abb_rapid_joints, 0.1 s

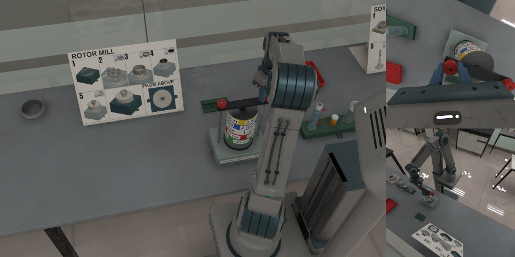R joints 118 14 9 106 -3 60 -43, -95 -422 274, 0 0 -100, 90 43 0, 31. Torso joints 530. Base. Camera 333 424 1238, -12 -61 -78, -98 20 0
MoveAbsJ [118.1,14.0,9.3,106.2,-2.7,60.1,-43.4], vmax, fine, tool0;
g_MoveTo 30.8;
Set_torso [530.0];
Set_base [0.0,0.0,0.0];

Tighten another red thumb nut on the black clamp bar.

MoveAbsJ [114.0,14.0,4.4,106.2,-1.2,60.1,-18.3], vmax, fine, tool0;
g_MoveTo 22.6;
